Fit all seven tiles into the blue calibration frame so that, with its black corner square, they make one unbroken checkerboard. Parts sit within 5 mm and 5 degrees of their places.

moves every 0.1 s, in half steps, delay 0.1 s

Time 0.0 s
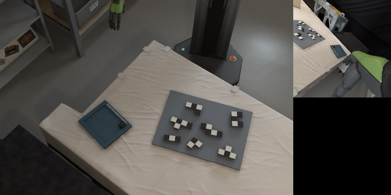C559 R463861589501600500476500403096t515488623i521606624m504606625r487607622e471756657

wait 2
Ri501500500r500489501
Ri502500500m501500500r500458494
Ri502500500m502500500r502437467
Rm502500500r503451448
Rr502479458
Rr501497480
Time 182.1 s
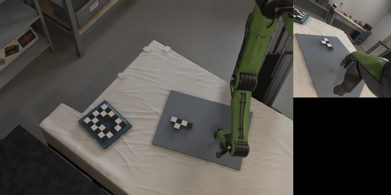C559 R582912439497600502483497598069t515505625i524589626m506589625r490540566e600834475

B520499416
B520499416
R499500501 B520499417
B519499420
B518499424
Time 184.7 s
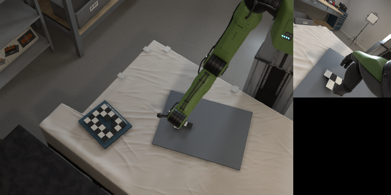C559 R539911474499600503539497592069t515505625i524589626m506589625r490540566e573833496

R501548501e501548501
R500554500e499544496
R500554500e499542496
R500546500e500544500
R499530499e503544506
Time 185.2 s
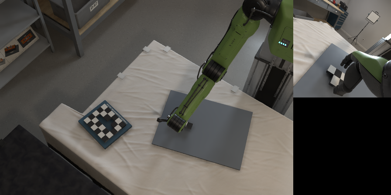C559 R539923474499600503539497592069t515505625i524589626m506589625r490540566e573844496

hold
R500502500
hold
hold
hold
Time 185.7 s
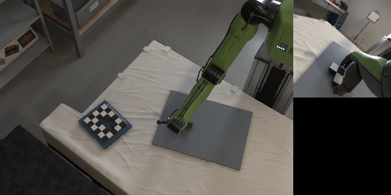C559 R539926474499600503539497592069t515505625i524589626m506589625r490540566e573850497

Rt500504500i500496500m500495500
hold
Rt500504500i500496500m500495500
Rt500504500i500496500m500495500
Rt500504500i500495500m500495500
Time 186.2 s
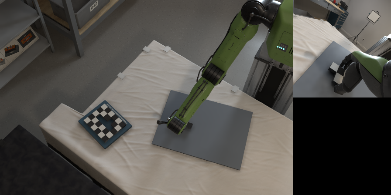C559 R539927474499600503539497592060t515509625i524585626m506583625r490540566e573850496

Rt500504500i500495500m500495500
Rt500504500i500495500m501500500
Rt500499500i500495500m500501500
Rt500503500i499498500m500498500
Rt500509499i499496499m500494499r500500498
Rt501515498i499494499m500492498r500500497
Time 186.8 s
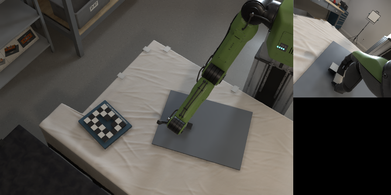C559 R539927474499600503539497592054t515511625i524579626m506580626r490540566e573850496

Rt501515498r500500497
Rt501516498i499492499m500492498r500500497
Rr500500497
Rr500500497
Rr500500497
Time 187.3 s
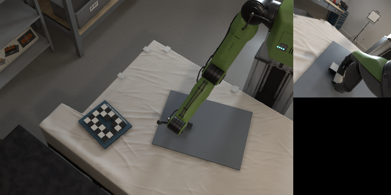C559 R539927474499600503539497592051t515513624i524579625m506579625r490540561e573850496

hold
Ri500492499r500501497
hold
R501498499
R501494499r500501499
